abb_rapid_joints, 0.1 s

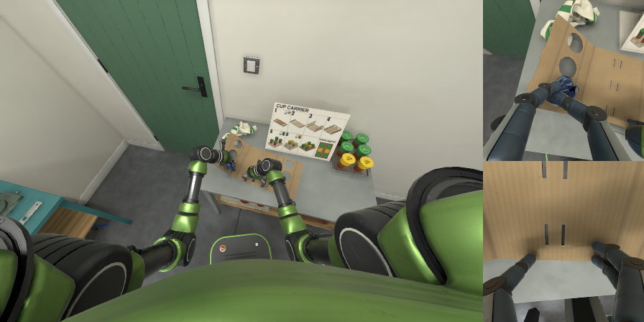R joints -6 -4 94 36 -73 111, 458 -118 799, 0 -1 -100, -35 -94 1, 85, tips 0 -51 145, 12 50 147, -12 50 146. L joints -14 3 102 41 -79 78, 563 24 933, 51 -14 -85, -27 -96 -1, 0, tips 0 -9 140, 12 -13 152, -12 -36 146. Torso joints 695. Base. Head -6 60. Camera 96 -7 1685, 50 -5 -86, -10 -99 0
T_ROB_R: MoveAbsJ [-6.2,-3.7,93.6,36.3,-73.2,111.1], vmax, fine, tool0;
T_ROB_R: g_MoveTo 84.7;
T_ROB_R: Set_thumb [0.0,-51.5,145.3];
T_ROB_R: Set_index [11.5,50.5,146.5];
T_ROB_R: Set_middle [-11.5,50.2,146.5];
T_ROB_L: MoveAbsJ [-14.2,3.5,102.4,41.4,-78.6,78.2], vmax, fine, tool0;
T_ROB_L: g_MoveTo 0.0;
T_ROB_L: Set_thumb [0.0,-8.8,139.5];
T_ROB_L: Set_index [11.5,-12.6,151.5];
T_ROB_L: Set_middle [-11.5,-36.2,145.9];
Set_torso [695.2];
Set_base [0.0,0.0,0.0];
Set_head [-5.9,59.9];

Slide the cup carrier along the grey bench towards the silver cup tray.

T_ROB_R: MoveAbsJ [-6.3,-3.6,91.9,36.1,-72.2,110.5], vmax, fine, tool0;
T_ROB_R: g_MoveTo 87.6;
T_ROB_R: Set_thumb [0.0,-54.0,145.9];
T_ROB_R: Set_index [11.5,51.4,146.7];
T_ROB_R: Set_middle [-11.5,49.2,147.3];
T_ROB_L: MoveAbsJ [-14.1,3.7,102.2,41.4,-78.7,78.3], vmax, fine, tool0;
T_ROB_L: Set_thumb [0.0,-10.6,139.1];
T_ROB_L: Set_index [11.5,10.1,140.6];
T_ROB_L: Set_middle [-11.5,-36.7,145.9];
Set_torso [694.3];
Set_base [0.0,0.1,0.0];
Set_head [-6.1,59.8];
